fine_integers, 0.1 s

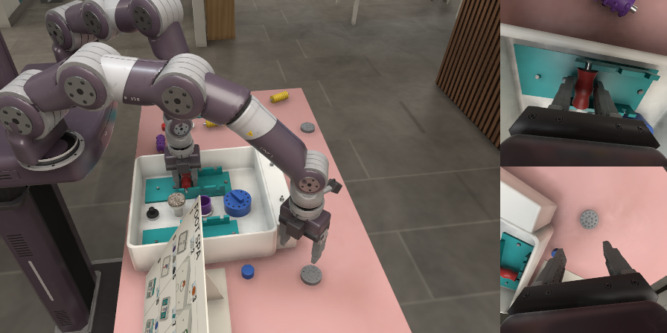R 566 -347 914, 0 0 -100, 71 -71 0, 70. L 309 -6 826, -1 6 -100, 100 1 -1, 40. Base. Camera 383 -887 1637, 10 75 -66, 99 -13 0
56636,-34690,91359,-29015,-12020,-4,7007,30899,-635,82579,-21788,-22008,-547,4007,0,0,0

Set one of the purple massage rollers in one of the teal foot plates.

56621,-34678,91369,-29026,-12036,-28,7007,30926,-642,82803,-21830,-22051,-535,4007,-14,-6,-4
